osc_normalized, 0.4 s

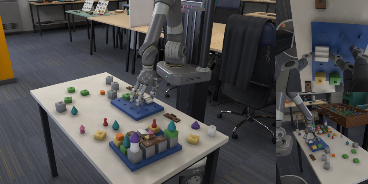R 346 211 55, 0 0 -100, 96 30 0, 38, tips 0 -33 175, 30 96 176, 0 29 178, -30 94 176. Base. Camera 854 1399 684, -32 -85 -42, -94 35 0

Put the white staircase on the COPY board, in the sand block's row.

[0.003, -0.007, -0.008, 0.000, 0.000, 0.000, 0.68, 0.000, 0.000, 0.000, 0.000, 0.000, 0.000, 0.000, 0.000, 0.000, 0.000, 0.000, 0.000, 0.000, 0.000, 0.000]
